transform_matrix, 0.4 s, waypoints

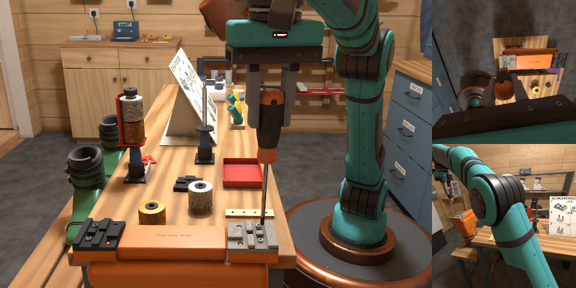R 859 -164 1136, 1 1 -100, 52 -86 0, 31. Camera 1338 -55 1292, -87 -33 -37, -36 93 1
matrix: 0.857 0.515 0.013 0.859 0.515 -0.857 0.008 -0.164 0.015 0.000 -1.000 1.136; gripper: 0.031

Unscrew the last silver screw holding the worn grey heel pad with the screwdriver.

matrix: 0.856 0.517 0.013 0.862 0.517 -0.856 0.003 -0.166 0.013 0.004 -1.000 1.119; gripper: 0.022
